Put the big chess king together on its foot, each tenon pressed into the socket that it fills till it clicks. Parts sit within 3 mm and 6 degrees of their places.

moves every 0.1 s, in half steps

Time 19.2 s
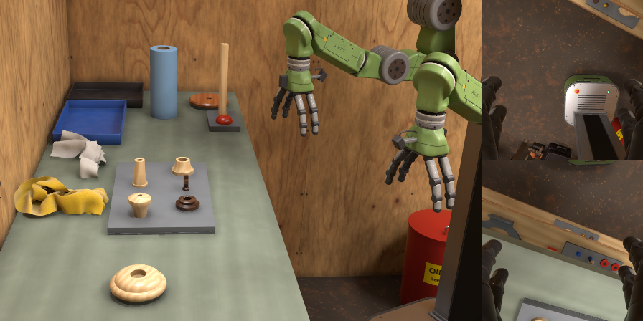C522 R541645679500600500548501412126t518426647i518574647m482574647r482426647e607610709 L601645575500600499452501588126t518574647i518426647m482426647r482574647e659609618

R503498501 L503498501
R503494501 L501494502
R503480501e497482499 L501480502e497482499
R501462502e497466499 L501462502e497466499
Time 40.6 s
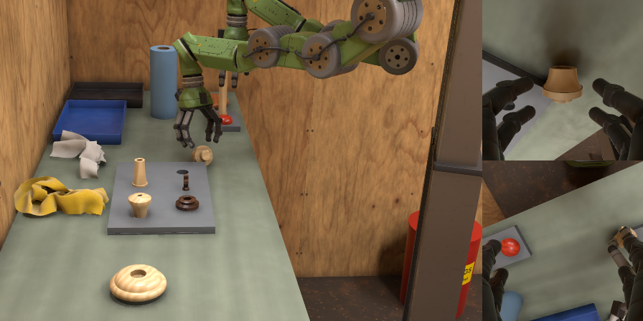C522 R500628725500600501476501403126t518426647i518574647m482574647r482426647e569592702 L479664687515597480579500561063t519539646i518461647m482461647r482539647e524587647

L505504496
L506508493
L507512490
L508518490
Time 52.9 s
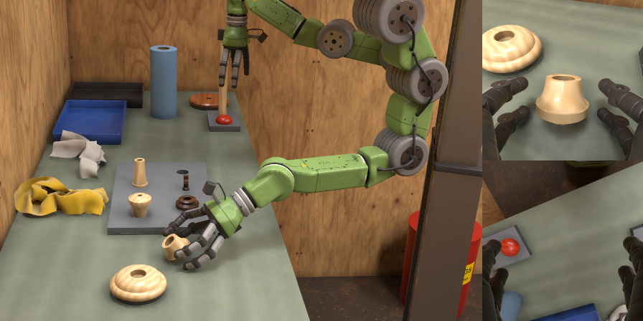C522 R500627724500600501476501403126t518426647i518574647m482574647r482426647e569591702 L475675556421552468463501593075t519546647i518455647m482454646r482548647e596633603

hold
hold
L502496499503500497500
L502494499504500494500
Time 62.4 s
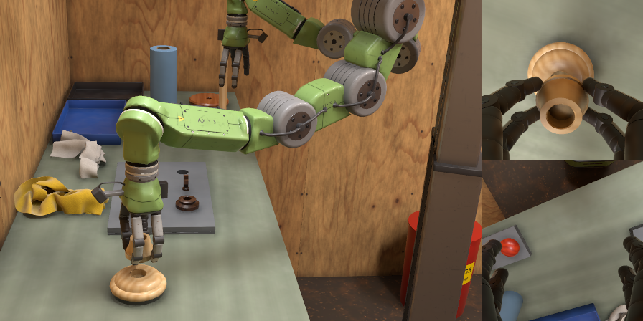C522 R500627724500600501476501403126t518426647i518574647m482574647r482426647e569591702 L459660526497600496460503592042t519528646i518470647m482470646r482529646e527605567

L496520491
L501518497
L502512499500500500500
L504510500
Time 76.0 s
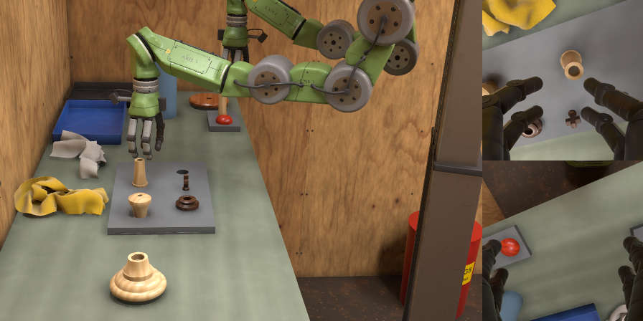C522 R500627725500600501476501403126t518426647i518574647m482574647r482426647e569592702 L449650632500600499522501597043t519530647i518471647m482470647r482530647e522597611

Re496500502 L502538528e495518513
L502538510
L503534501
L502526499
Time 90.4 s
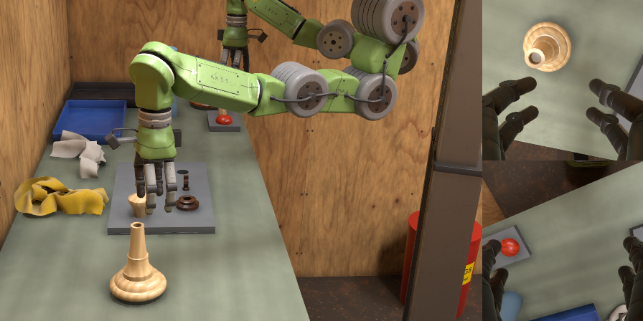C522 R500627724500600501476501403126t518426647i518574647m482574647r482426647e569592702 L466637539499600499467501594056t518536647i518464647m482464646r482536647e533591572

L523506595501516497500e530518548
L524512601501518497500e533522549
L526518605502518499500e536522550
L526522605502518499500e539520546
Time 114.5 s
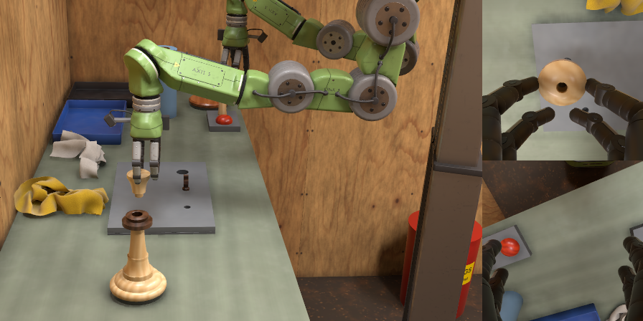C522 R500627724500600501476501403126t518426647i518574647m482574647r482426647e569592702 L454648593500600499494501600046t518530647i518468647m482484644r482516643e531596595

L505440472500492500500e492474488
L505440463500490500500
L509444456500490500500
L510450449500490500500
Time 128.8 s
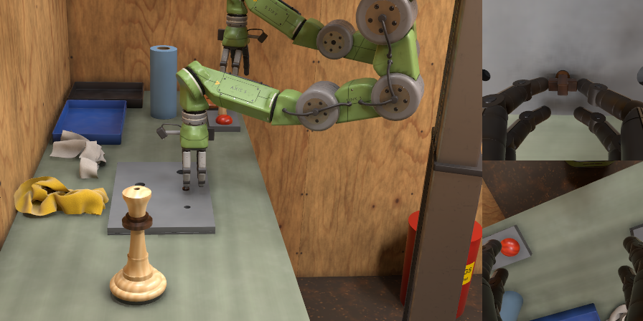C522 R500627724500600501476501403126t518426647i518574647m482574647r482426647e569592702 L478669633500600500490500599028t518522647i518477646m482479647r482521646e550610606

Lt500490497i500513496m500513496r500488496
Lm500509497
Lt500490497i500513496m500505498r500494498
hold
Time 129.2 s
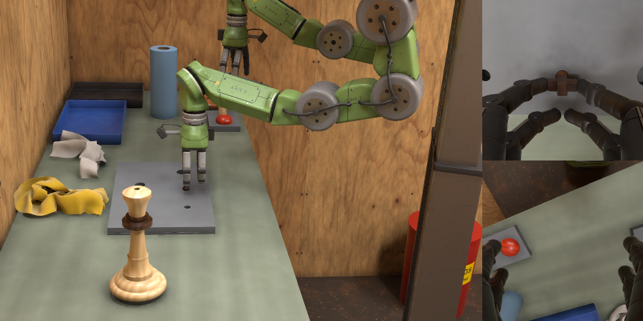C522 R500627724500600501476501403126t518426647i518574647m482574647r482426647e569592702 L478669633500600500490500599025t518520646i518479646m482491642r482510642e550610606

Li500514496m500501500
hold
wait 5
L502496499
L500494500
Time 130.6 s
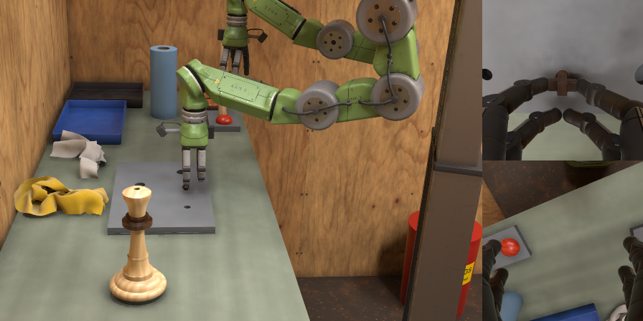C522 R500627724500600501476501403126t518426647i518574647m482574647r482426647e569592702 L478668633500600500490500599025t518520646i518479646m482492642r482508642e549609606

L502494499
L502488499
L502484499
L503480497
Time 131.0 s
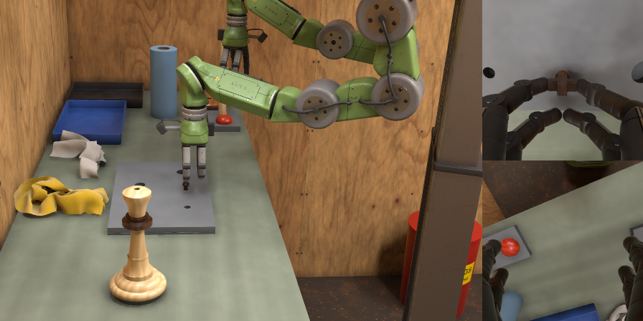C522 R500627724500600501476501403126t518426647i518574647m482574647r482426647e569592702 L478666633500600500490500599025t518520646i518479646m482492642r482508642e549608606

L501474497
L501468497
L501462493
L500456485
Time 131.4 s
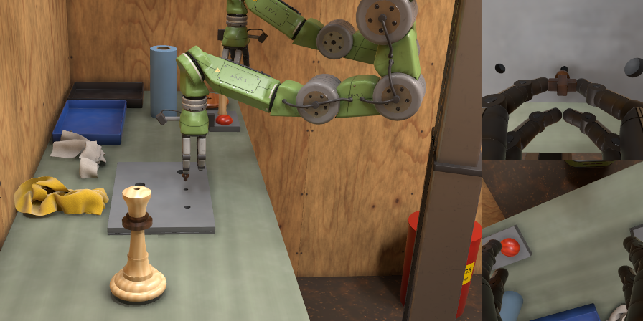C522 R500627725500600501476501403126t518426647i518574647m482574647r482426647e569592702 L477659632500600500490500599025t518520646i518479646m482492642r482508642e549606606

L498452477
L496450467
L495450456
L493446446e492480488
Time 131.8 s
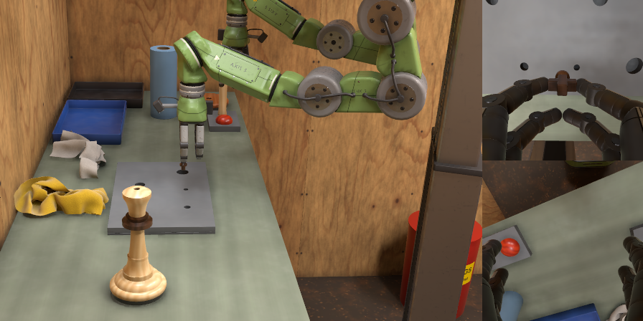C522 R500627725500600501476501403126t518426647i518574647m482574647r482426647e569592702 L476649625500600500490500599025t518520646i518479646m482492642r482508642e549601604

L492446438e489484485
L487446433e484486485
L488448429e484482483
L491450427
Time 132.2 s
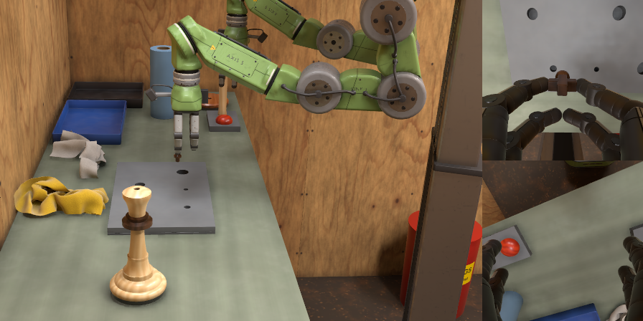C522 R500627724500600501476501403126t518426647i518574647m482574647r482426647e569592702 L474638611500600500490500599025t518520646i518479646m482492642r482508642e547598601

L491454423
L494456419
L493456417
L494462424
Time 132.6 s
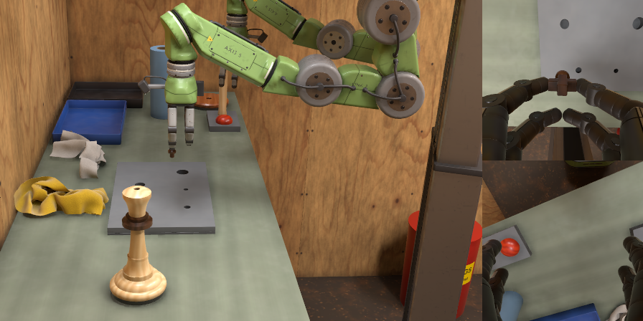C522 R500627724500600501476501403126t518426647i518574647m482574647r482426647e569592702 L472629594500600500490500599025t518520646i518479646m482492642r482508642e545592596

L496476447
L500490476
L503496497
L503498503498500501500
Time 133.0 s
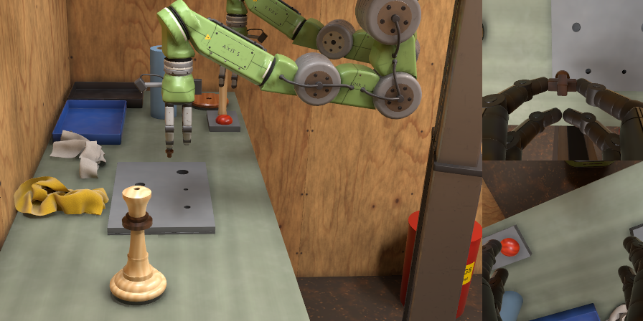C522 R500627724500600501476501403126t518426647i518574647m482574647r482426647e569592702 L472627589500600500490500599025t518520646i518479646m482492642r482508642e543591593

hold
hold
L498498496
L496498491
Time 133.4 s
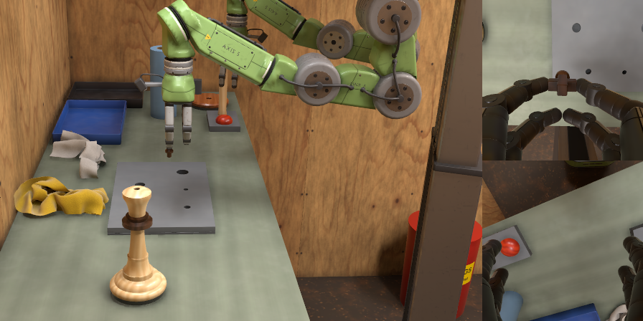C522 R500627724500600501476501403126t518426647i518574647m482574647r482426647e569592702 L471627589500600499490501599025t518520646i518479646m482492642r482508642e543591594

L493498485
L490498483
L486496478
L485492472
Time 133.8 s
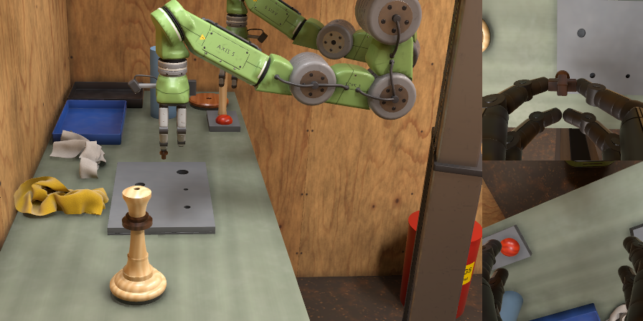C522 R500627724500600501476501403126t518426647i518574647m482574647r482426647e569592702 L468626585500600500490500599025t518520646i518479646m482492642r482508642e540590592

L483490464
L480488456
L481484449
L483480444
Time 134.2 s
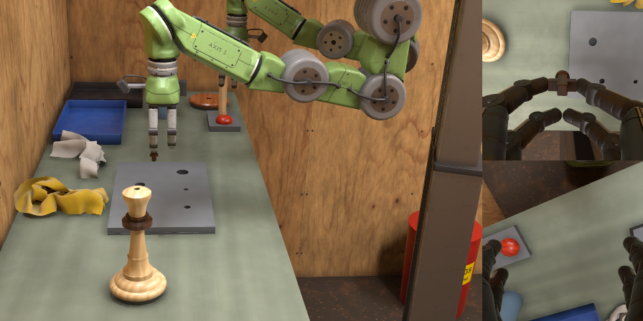C522 R500627724500600501476501403126t518426647i518574647m482574647r482426647e569592702 L464624576500600500490500599025t518520646i518479646m482492642r482508642e536588589

L488478440
L489476437
L493474435
L494472434
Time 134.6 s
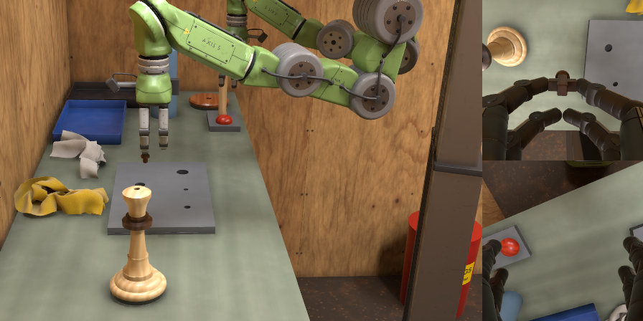C522 R500627724500600501476501403126t518426647i518574647m482574647r482426647e569592702 L462620564500600500490500599025t518520646i518479646m482492642r482508642e531584583

L497472435
L499472435
L503474433
L503476435
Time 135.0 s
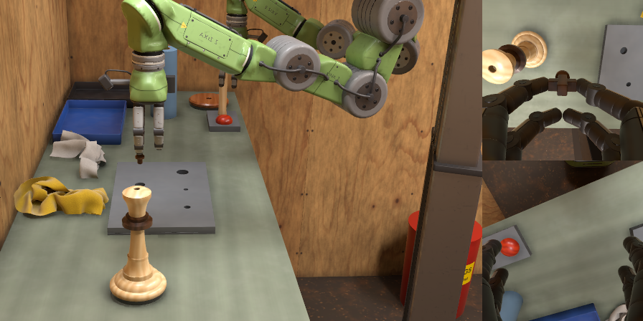C522 R500627724500600501476501403126t518426647i518574647m482574647r482426647e569592702 L461615550500600500490500599025t518520646i518479646m482492642r482508642e528579576

L505476434
L507476433
Re498502501 L509480437e490474469
L508484444e492482473
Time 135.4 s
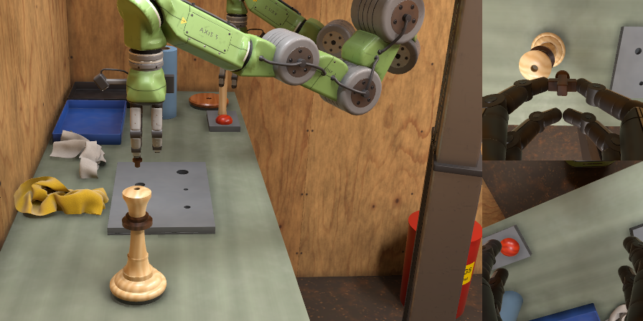C522 R500627724500600501476501403126t518426647i518574647m482574647r482426647e569592702 L462610535500600500490500599025t518520646i518479646m482492642r482508642e526574569

L508490450
L510498458
L507506468
L507514477
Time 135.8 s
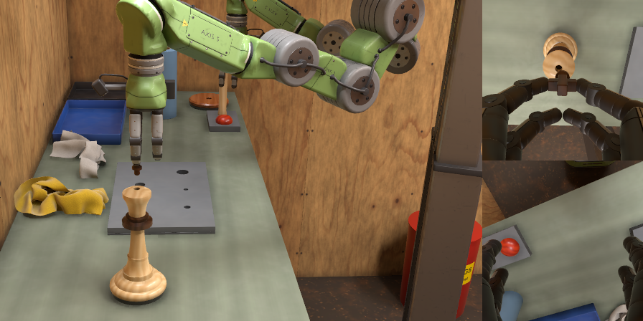C522 R500627724500600501476501403126t518426647i518574647m482574647r482426647e569592702 L463611526500600500490500599025t518520646i518479646m482492642r482508642e525573564

L506516489
L504514498
L503510501
L503506501
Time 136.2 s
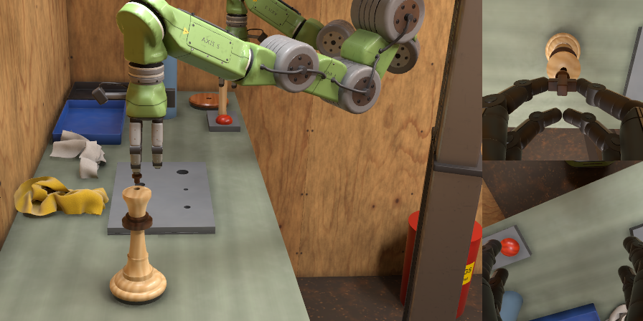C522 R500627724500600501476501403126t518426647i518574647m482574647r482426647e569592702 L463614525500600500490500599025t518520646i518479646m482492642r482508642e525576563

hold
hold
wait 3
L504496505
hold
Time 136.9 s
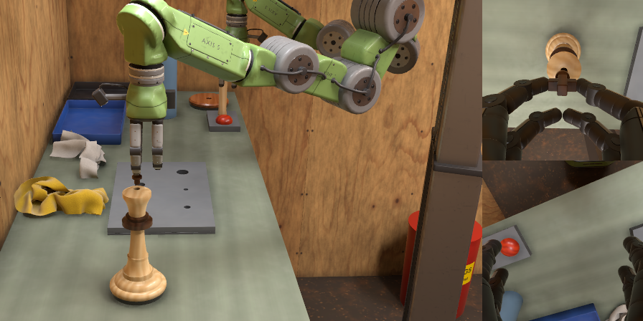C522 R500627724500600501476501403126t518426647i518574647m482574647r482426647e569592702 L463614525500600500490500599025t518520646i518479646m482492642r482508642e526576563

hold
L503498503
hold
Le496490502
L501500502499500498500
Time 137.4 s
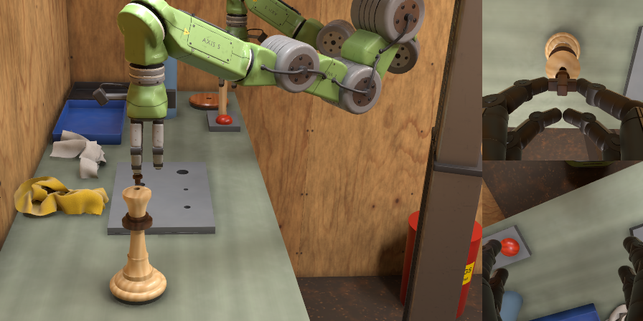C522 R500627724500600501476501403126t518426647i518574647m482574647r482426647e569592702 L464614525500600500490500599025t518520646i518479646m482492642r482508642e526576564

L499502503
L499504503
L501506502
L503504503
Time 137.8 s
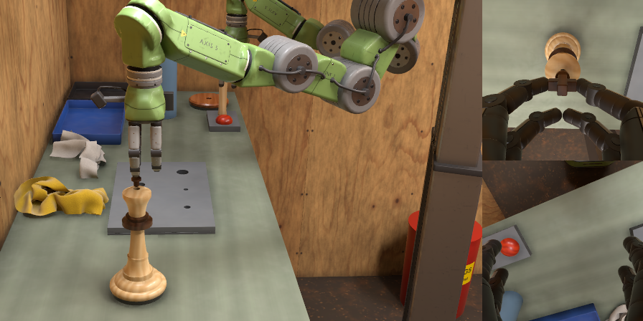C522 R500627724500600501476501403126t518426647i518574647m482574647r482426647e569592702 L463615525501600499490501599025t518520646i518479646m482492642r482508642e525576564

L503504503
L503504503
L503504503
L503504503
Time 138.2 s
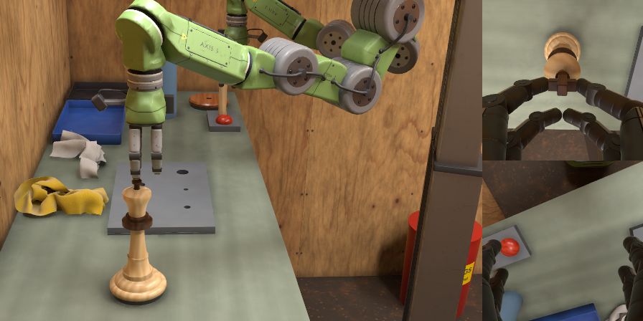C522 R500627724500600501476501403126t518426647i518574647m482574647r482426647e569592702 L463617526501600499490501599025t518520646i518479646m482492642r482508642e525577564

L501506502
L501506502
L503506501
L503504503
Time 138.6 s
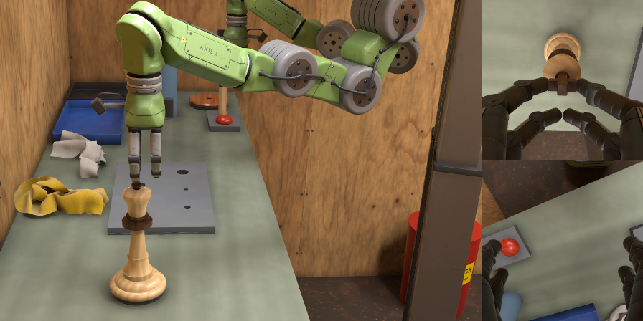C522 R500627724500600501476501403126t518426647i518574647m482574647r482426647e569592702 L463618526501600499490501599025t518520646i518479646m482492642r482508642e525578564

L503504503
hold
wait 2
Lt500486495i500521492m500507497r500494497
Lt500482493i500526489m500512494r500489495
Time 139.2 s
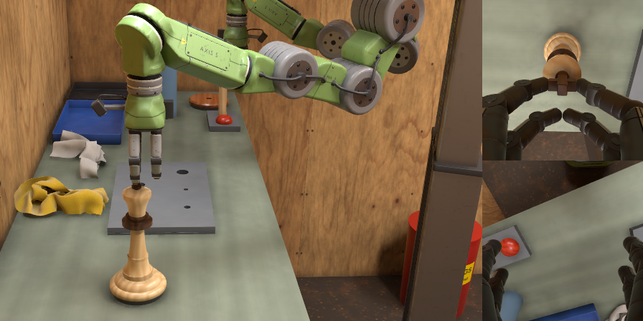C522 R500627724500600501476501403126t518426647i518574647m482574647r482426647e569592702 L463619526501600499490501599025t518520646i518479646m482493642r482507642e525579564

Li500527489r500489495
L504500500t500481493i500528488m500511495r500489495
hold
L503502503
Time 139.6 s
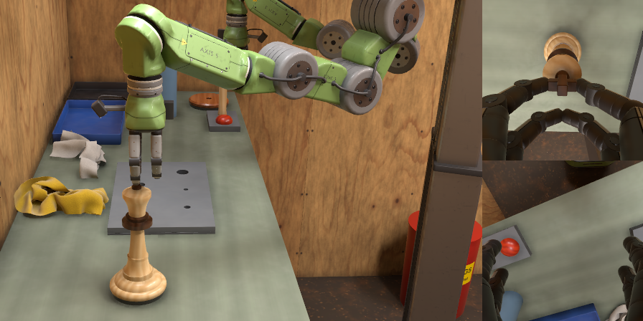C522 R500627724500600501476501403126t518426647i518574647m482574647r482426647e569592702 L463619526501600499490501599024t518519646i518479646m482495641r482506641e525579564

L502502504
L502504504
L503506501
L503506501
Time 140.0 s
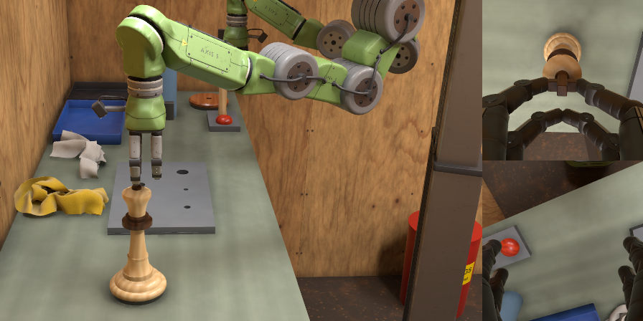C522 R500627724500600501476501403126t518426647i518574647m482574647r482426647e569592702 L463620526500600499490501599024t518519646i518479646m482495642r482506641e525580564

L503508503
hold
L501508502
hold
hold
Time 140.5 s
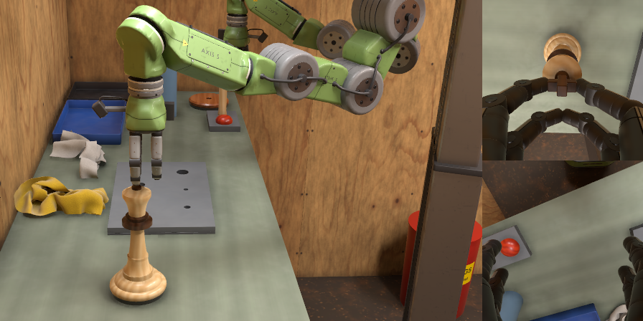C522 R500627724500600501476501403126t518426647i518574647m482574647r482426647e569592702 L463620526500600499490501599024t518519646i518479646m482495642r482506641e525580564

hold
L503506501
L503504501
L503502501
L503500501
L503496501
hold
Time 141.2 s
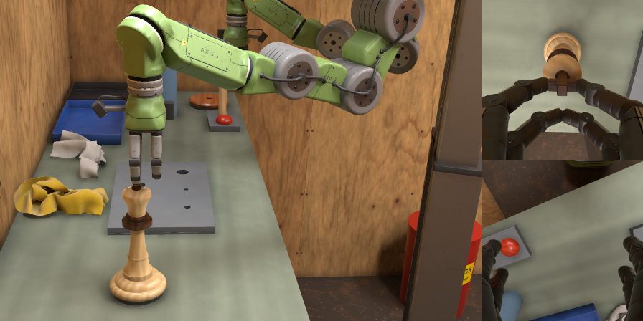C522 R500627724500600501476501403126t518426647i518574647m482574647r482426647e569592702 L463620526501600499490501599024t518519646i518479646m482495642r482506641e525579564

L502496504
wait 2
L503496501
Lt500486495i500521493m500508496r500492497
L503498503t500495499i500507498m500503499r500497499
L503500503t500501500i500499500m500499500r500501500
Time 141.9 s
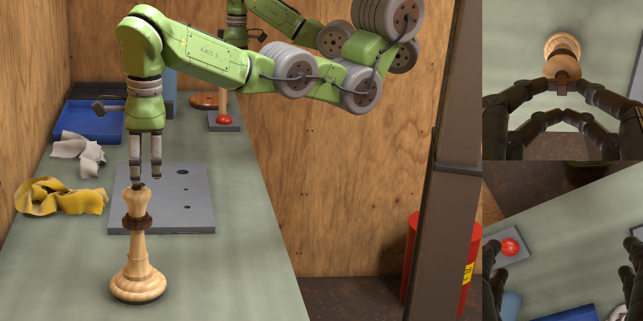C522 R500627724500600501476501403126t518426647i518574647m482574647r482426647e569592702 L463620526501600499490501599026t518520647i518478646m482494642r482506642e525579564

Lt500501500m500499500
Lt500502500i500499500m500498500r500502500
Lt500502500i500499500m500498500r500502500
Lt500506500i500495500m500492501r500508501
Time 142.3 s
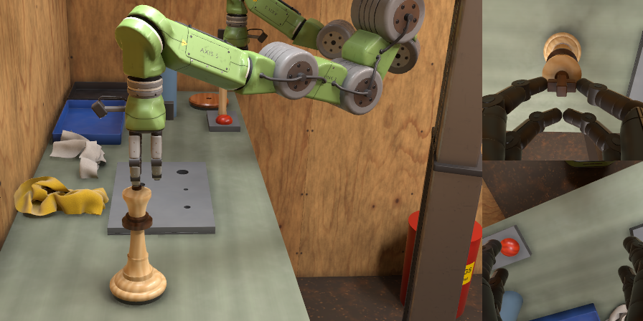C522 R500627724500600501476501403126t518426647i518574647m482574647r482426647e569592702 L463620526501600499490501599030t518522647i518476647m482492642r482509642e525579564

Lt500511499i500488499m500481503r500518503
Lt500515500i500484500m500475504r500524504
Lt500517500i500482500m500473503r500526504
Lt500517500i500482500m500475501r500525502
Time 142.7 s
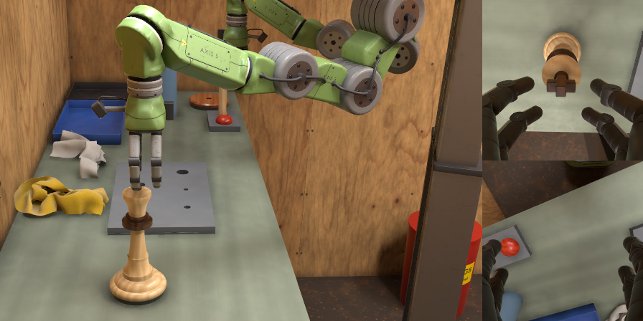C522 R500627724500600501476501403126t518426647i518574647m482574647r482426647e569592702 L463620526501600499490501599065t518540647i518459647m482465646r482534647e525579564

Lt501513500i500486500m500481501r500519501
Li500492500m500488500r500512500
Li500498500
hold
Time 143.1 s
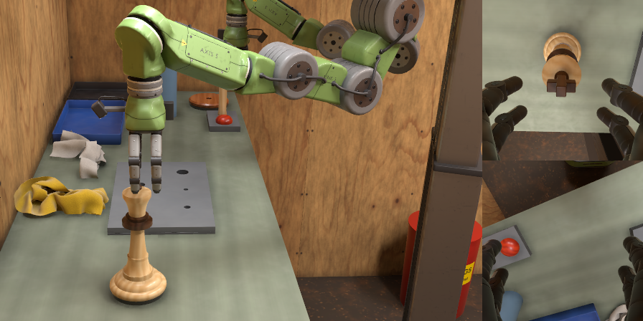C522 R500627724500600501476501403126t518426647i518574647m482574647r482426647e569592702 L463620526501600499490501599085t519550647i518449647m482451647r482549647e525579564

L503492501
L503486501
L503478501
L503472503
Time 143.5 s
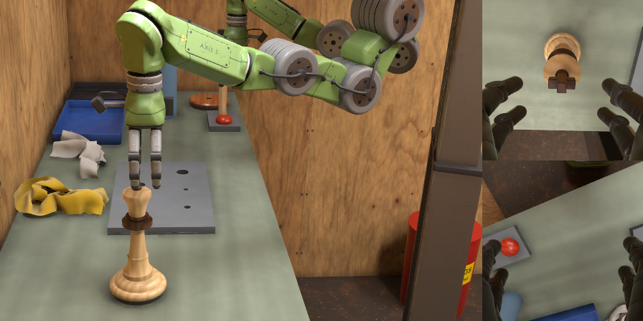C522 R500627724500600501476501403126t518426647i518574647m482574647r482426647e569592702 L463617526501600499490501599085t519550647i518449647m482450647r482550647e525578564

L502464504
L500460511r500501500
L497462528
L493466547
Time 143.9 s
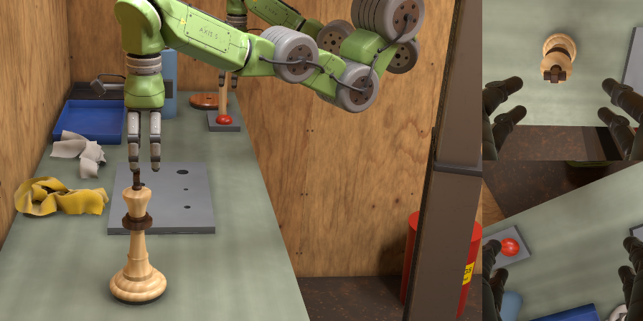C522 R500627724500600501476501403126t518426647i518574647m482574647r482426647e569592702 L462610529501600499490501599085t519550647i518449647m482450647r482550647e525572565

L490476560
L488486567
L490496570
L492502570e500508533
